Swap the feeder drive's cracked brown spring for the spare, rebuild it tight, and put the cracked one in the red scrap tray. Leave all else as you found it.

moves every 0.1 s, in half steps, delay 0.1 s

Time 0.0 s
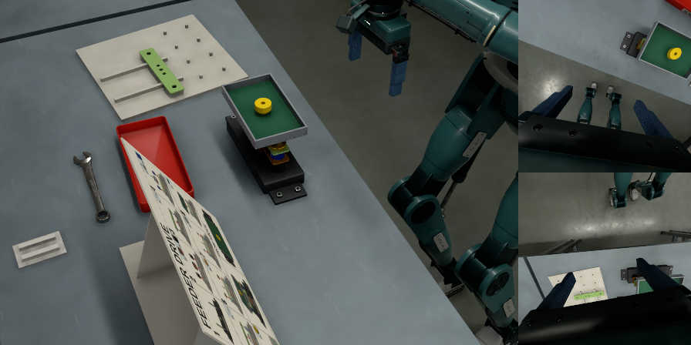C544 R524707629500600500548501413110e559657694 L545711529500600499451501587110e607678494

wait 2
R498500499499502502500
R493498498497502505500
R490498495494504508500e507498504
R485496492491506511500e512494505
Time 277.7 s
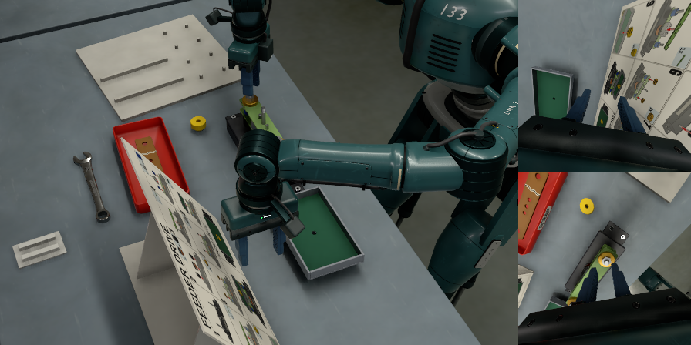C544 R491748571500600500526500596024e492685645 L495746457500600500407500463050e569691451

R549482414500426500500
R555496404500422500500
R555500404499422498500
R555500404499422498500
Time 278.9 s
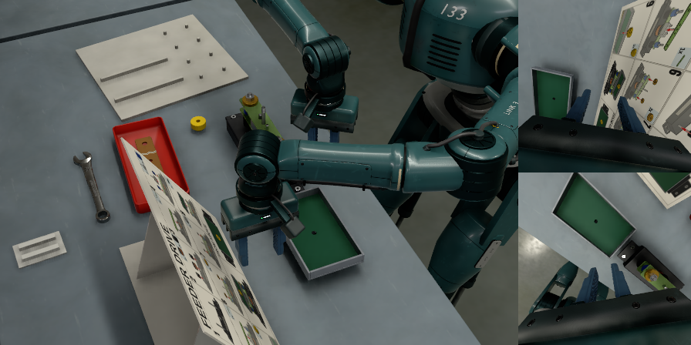C544 R525746511500600501401500513024e496686580 L495746457500600500407500463050e569691451

R539526430498436501500
R525550457498440501500
R509568481498446499500
R501572496498466499500
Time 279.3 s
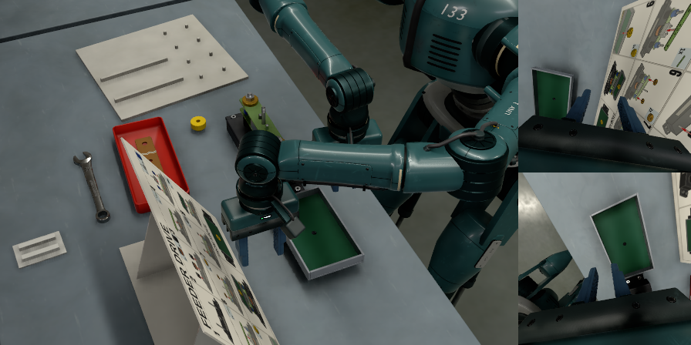C544 R531755501500600501405500469024e502693570 L495746457500600500407500463050e569691451

R498566501498486501500
R500550500
R500532500
R498516501
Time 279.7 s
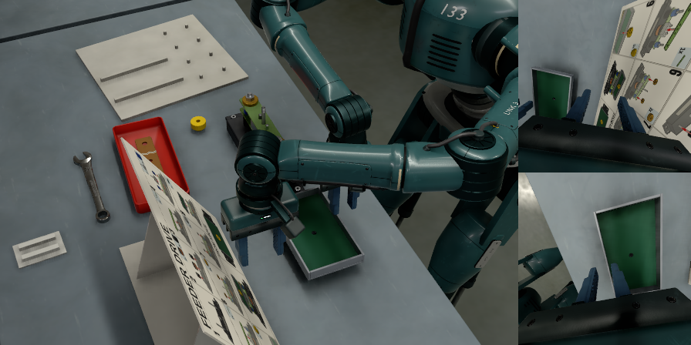C544 R531766501500600500407500463024e502698569 L495746457500600500407500463050e569691451

hold
R500500500
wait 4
R495512497500498500500
R493524496
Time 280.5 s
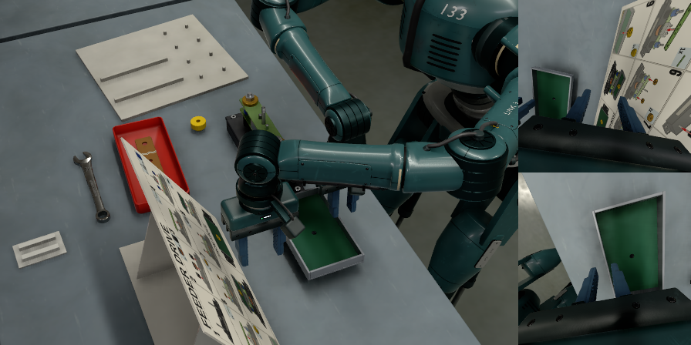C544 R531767501500600500407500463024e502699569 L495746457500600500407500463050e569691451

R495532497
R498530499
R500526500
R500518500
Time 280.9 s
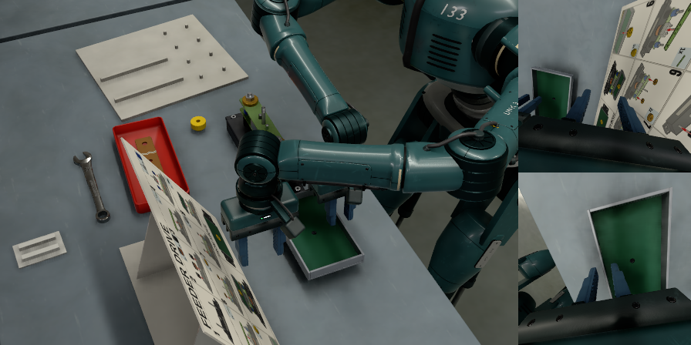C544 R530773501500600500407500463024e503703569 L495746457500600500407500463050e569691451

hold
hold
R500500500500500500475
hold
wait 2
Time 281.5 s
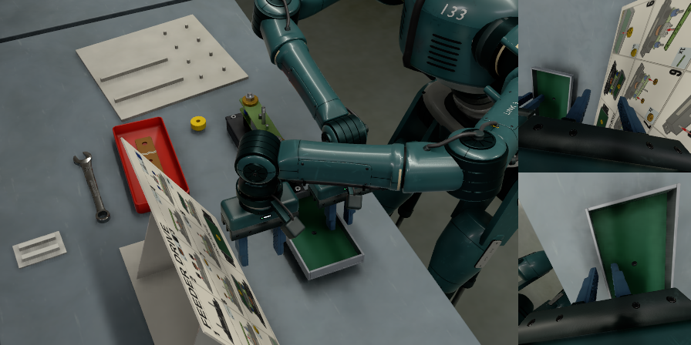C544 R530775501500600500407500463024e503703569 L495746457500600500407500463050e569691451

hold
hold
hold
hold
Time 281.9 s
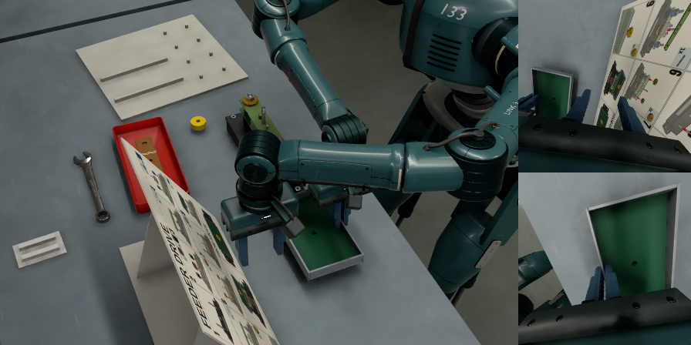C544 R530775501500600500407500463004e503703569 L495746457500600500407500463050e569691451

hold
hold
R500480500
R500454500
R498422499
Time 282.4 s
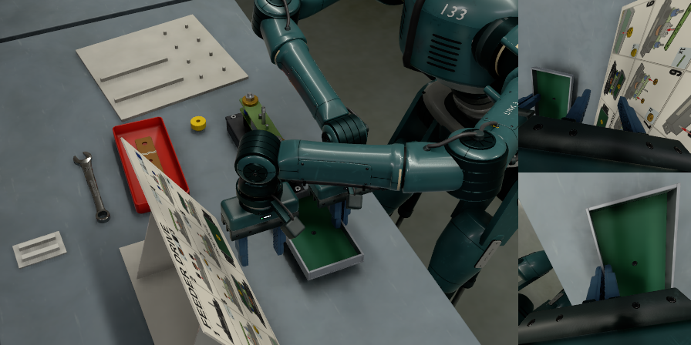C544 R530773501501600501407501463004e502701569 L495747457500600500407500463050e569691451

R499398498
R499386502
R496388507
R493400517
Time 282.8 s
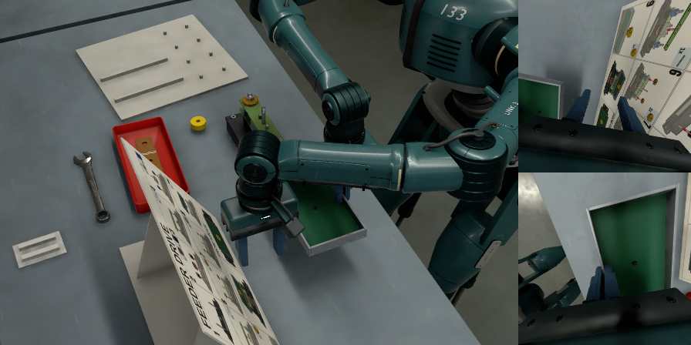C544 R530752501500600500407501463004e502690571 L495746457500600500407500463050e569691451

R488414529
R482444549
R476472566
R469490585
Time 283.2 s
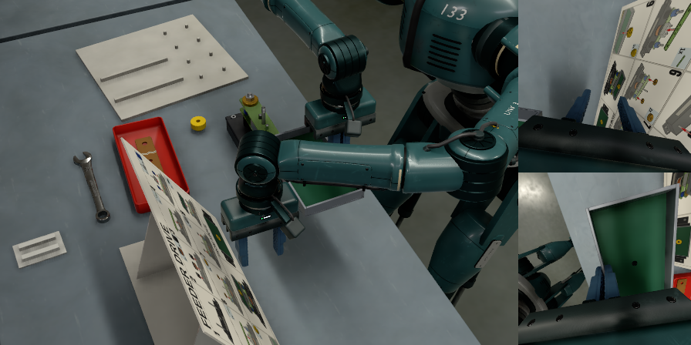C544 R527737509500600500407501463004e497684580 L495747456500600500407500463050e569691451

R464496596
R462498603
R462498603e471496605
R462498603e479498609
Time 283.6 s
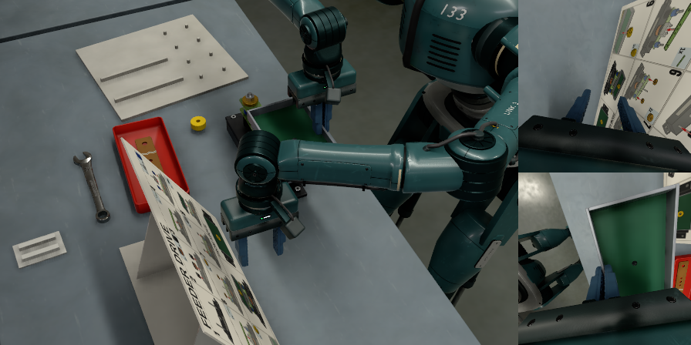C544 R520737529501600500407501463004e489684601 L495747457500600500407500463050e569691451

R464498603e487502608
R464498601e494508611
R466498596e503506606
R471502582
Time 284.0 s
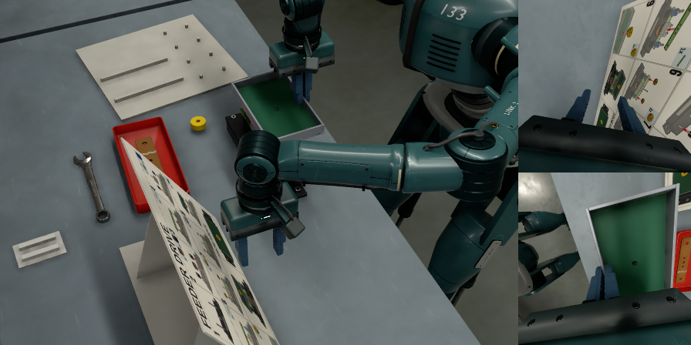C544 R512737551501600500407501463004e487685624 L495747457500600500407500463050e569691451

R477508563
R485514540
R493516519
R497510505
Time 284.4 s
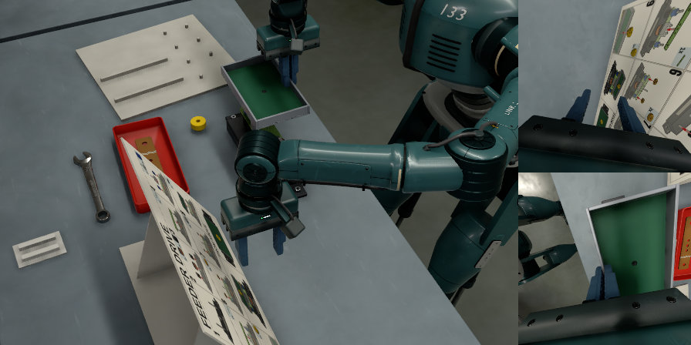C544 R508739562501600500407501463004e489688635 L495746457500600500407500463050e569691451

hold
R500498500499500502500
hold
R500496500
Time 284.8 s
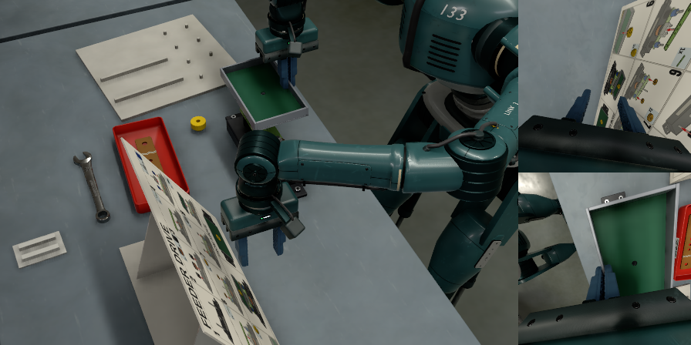C544 R508741563501600500407501463004e489688635 L495746457500600500407500463050e569691451

R500496500499500502500
hold
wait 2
R498498499
R498504501
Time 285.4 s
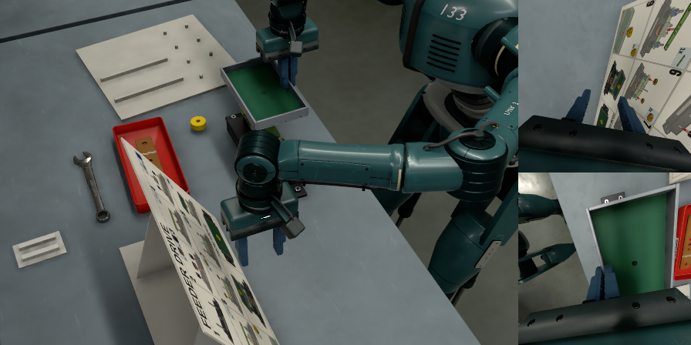C544 R508741563500600500407500463004e489688635 L495747457500600500407500463050e569691451

R500508500
R500508500499502502500
R500506500
hold
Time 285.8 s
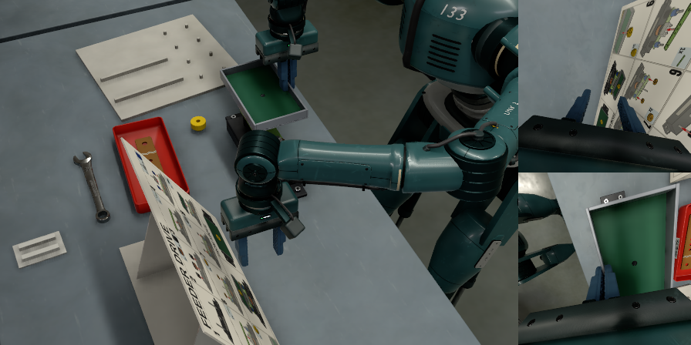C544 R508743563500600500407500464004e489689636 L495747457500600500407500463050e569691451

hold
R500496500501500502500
hold
R500500500
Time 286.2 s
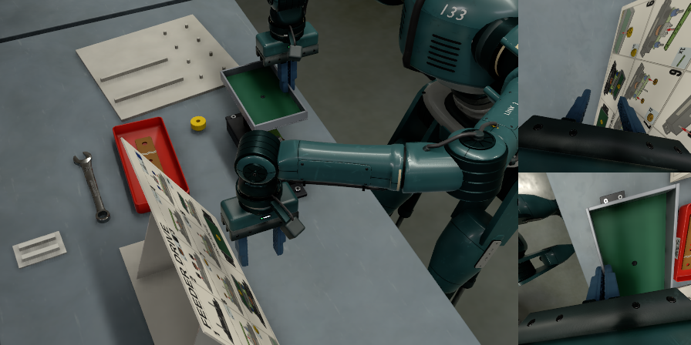C544 R508743563500600500407500463004e488689635 L495747457500600500407500463050e569691451

R500510500
R500524500
R500532500
R500538500
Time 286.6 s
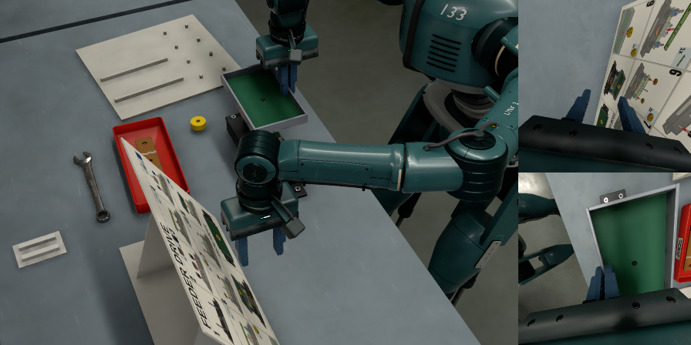C544 R508745563499600499407499464004e488691635 L495746457500600500407500463050e569691451

R498544501
R491540498
R491540498
hold
